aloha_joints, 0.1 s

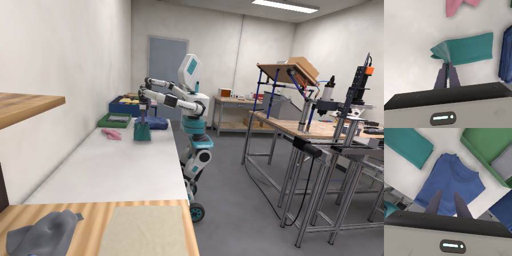R joints 122 52 -107 91 -71 99 7, 474 -312 1051, 0 0 -100, 50 -86 0, 40. L joints 109 38 -99 91 110 -87 -127, 491 154 999, 0 -14 -99, 1 -99 14, 7. Torso joints 331. Base. Camera 392 1734 1455, -19 -94 -29, -98 17 9
[1.900, 0.661, -1.719, 1.595, 1.912, -1.511, -2.208, 0.06, 2.127, 0.915, -1.866, 1.585, -1.233, 1.720, 0.119, 0.31, 0.331, 0.000, 0.000, 0.000]

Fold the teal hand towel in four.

[1.898, 0.580, -1.694, 1.560, 1.920, -1.512, -2.156, 0.00, 2.127, 0.915, -1.866, 1.585, -1.233, 1.720, 0.119, 0.31, 0.331, 0.000, 0.000, 0.000]
